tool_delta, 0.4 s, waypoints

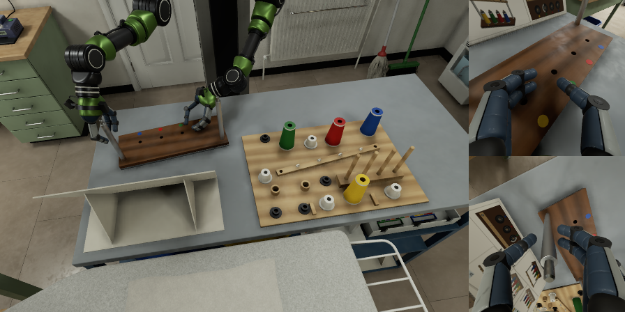R -424 648 586, 0 100 0, 13 0 99, 32, tips 0 -25 145, 12 25 146, -12 25 146. L -191 769 736, -52 50 -69, -80 0 60, 31, tips 0 24 145, 12 -23 147, -12 -23 147. Base. Camera 813, -3 80 60, 100 4 0

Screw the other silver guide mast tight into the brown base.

R498500502500500470505t500497501i500502500m500502501 L496499502500499499503t500501500i500500500m500494502 B500500500
